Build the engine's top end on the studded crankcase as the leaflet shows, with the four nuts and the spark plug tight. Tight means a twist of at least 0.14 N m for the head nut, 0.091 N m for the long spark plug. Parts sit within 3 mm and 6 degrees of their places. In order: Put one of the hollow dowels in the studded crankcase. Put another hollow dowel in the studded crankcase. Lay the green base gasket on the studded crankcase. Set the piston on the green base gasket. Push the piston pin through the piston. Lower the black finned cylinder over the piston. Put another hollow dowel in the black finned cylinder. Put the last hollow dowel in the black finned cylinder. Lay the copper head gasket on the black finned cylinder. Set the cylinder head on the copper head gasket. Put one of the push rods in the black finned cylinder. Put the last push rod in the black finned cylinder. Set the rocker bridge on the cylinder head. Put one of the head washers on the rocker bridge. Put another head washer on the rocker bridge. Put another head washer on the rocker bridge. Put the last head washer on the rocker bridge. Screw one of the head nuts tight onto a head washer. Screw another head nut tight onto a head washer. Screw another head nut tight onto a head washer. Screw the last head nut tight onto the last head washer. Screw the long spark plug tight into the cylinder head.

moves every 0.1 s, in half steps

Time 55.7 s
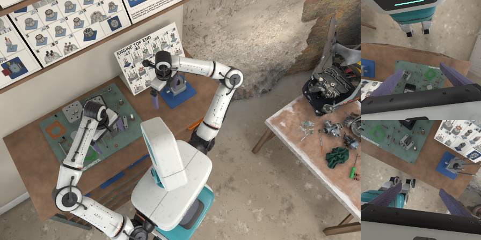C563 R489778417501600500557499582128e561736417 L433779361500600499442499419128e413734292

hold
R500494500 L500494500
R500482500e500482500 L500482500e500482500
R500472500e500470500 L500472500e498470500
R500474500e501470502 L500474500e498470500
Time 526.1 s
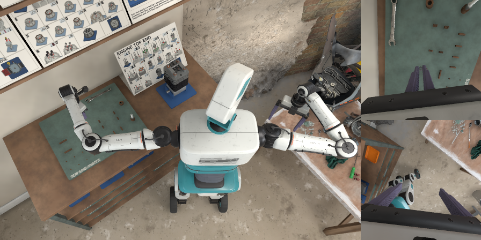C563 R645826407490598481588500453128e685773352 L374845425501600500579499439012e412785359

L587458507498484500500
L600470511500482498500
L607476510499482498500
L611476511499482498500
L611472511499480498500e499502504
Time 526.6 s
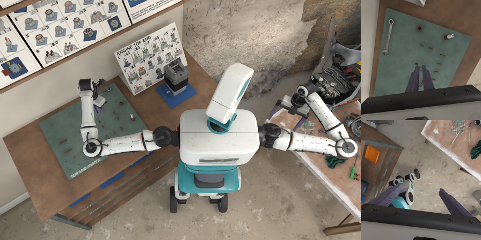C563 R645826407490598481588500453128e685772352 L400836427500600500588500453012e413788355

L611468509501480496500e498498510
L609468509501478496500e497494520
L609472509499478498500
L605468516499476498500
L604464522499476496500
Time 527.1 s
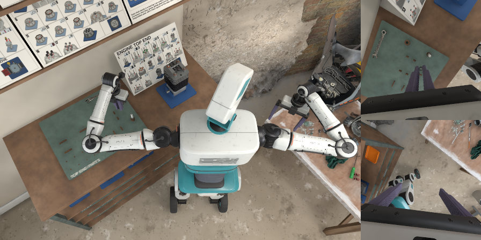C563 R645826407490598481588500453128e685773352 L429827429499600501596501472012e412785361

L599460531499474496500
L595458540499474498500
L590454552500474498500
L584454558500474498500e517440589
L577454565500474498500e526436587
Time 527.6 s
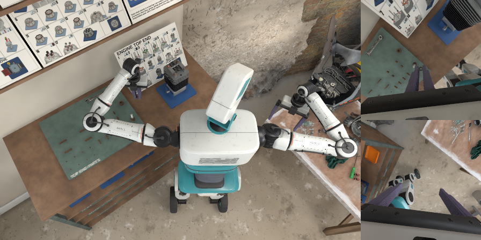C563 R645826407490598481588500453128e685773352 L453815441500600500600500496012e413772383

L571454569500476498500e534438585
L568456573500478498500
L565458578502478499500
L564464580502480500500
L566470583502482500500
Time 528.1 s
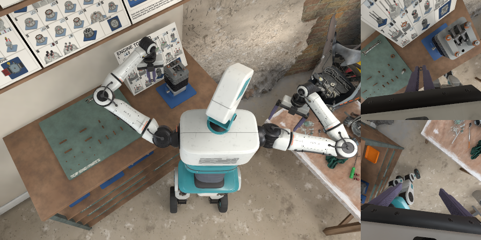C563 R645826407490598481588500453128e685773352 L472803461501600500598499518012e426756407

L566470583502482500500
L562470580502482499500
L556474572502484499500
L546480561502488500500
L532488545502492500500e545484526
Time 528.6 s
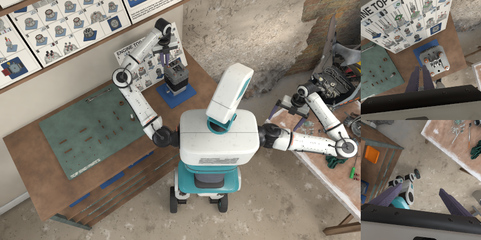C563 R645826407490598481588500453128e685773352 L488796481501600500594499533012e446749424

L520496528502494500500
L509506513
L503516505
L500520502
L500518500
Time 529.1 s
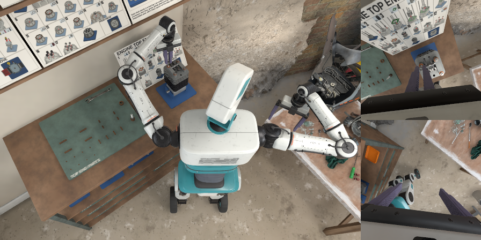C563 R645826407490598481588500453128e685773352 L491798485500600501594499535012e449749426

L500512500
hold
hold
hold
L500502498
L503504497500500498500
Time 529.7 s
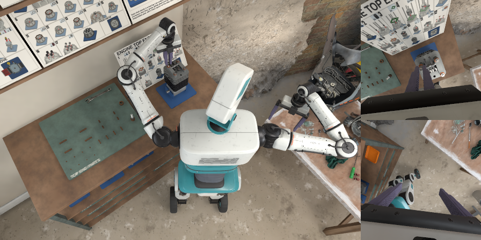C563 R645826407490598481588500453128e685773352 L492800484501600501594499535012e449749426

L502508499
L500508500
L500508500
L500508500
L500506500
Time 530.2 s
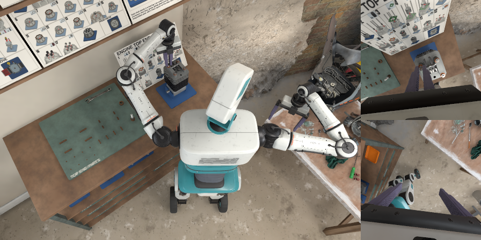C563 R645826407490598481588500453128e685773352 L492802484501600501594499535012e448750426

L500504500
L500506500
L500506498
L500506498
L500508498
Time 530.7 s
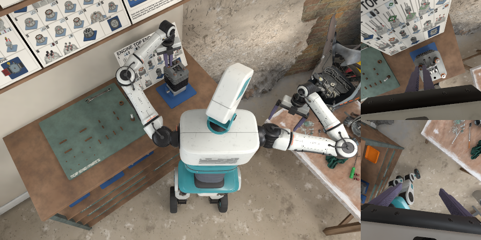C563 R645826407490598481588500453128e685773352 L492803484501600501594498535012e447751426

L500510498
L500510498
L500500500500500500500
L500500498
hold
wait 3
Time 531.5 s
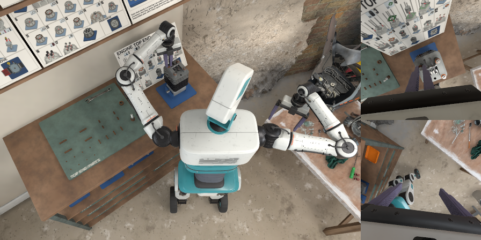C563 R645826407490598481588500453128e685773352 L492804484501600501593498535012e447751426

L500500498498516500500
L501500496498538500500
L501500496498566500500
L501500496500590500500
L501500496500602500500
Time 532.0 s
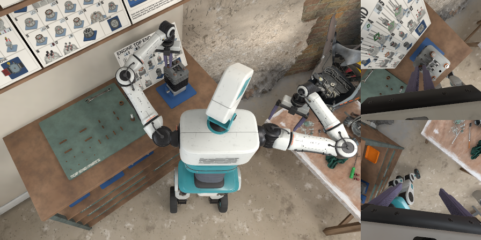C563 R645826407490598481588500453128e685773352 L492804485502600501598499481012e447753427

L501500496500604500500
L501500496498604500500
L501500496498604500500e503504505
L501500496500606500500
L501500496500606500500
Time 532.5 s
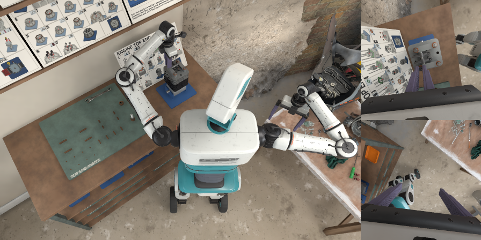C563 R645826407490598481588500453128e685773352 L492804485501600500539499408012e446756428

L503500497498604500500
L503500497498604500500
L503500497500606500500e501502502
L503500497500606500500e501488496
L503500497500604500500
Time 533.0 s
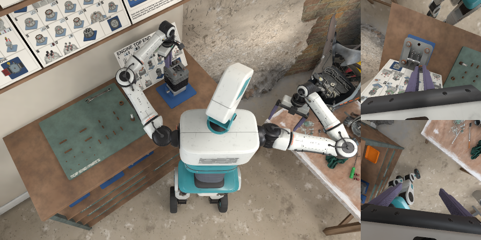C563 R645826407490598481588500453128e685773352 L493804485500600499446500416012e447756428

L503500497500604500500
L503500497498604500500
L503498497498604500500e503502503
L503498497500606500500e501488496
L501498496500602500500
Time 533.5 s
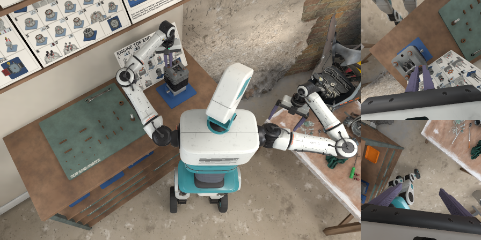C563 R645826407490598481588500453128e685773352 L493804485499600500400499497012e447757428

L501498496500578500500
L501500496500550500515
L501500496498526500506e502494499
hold
hold
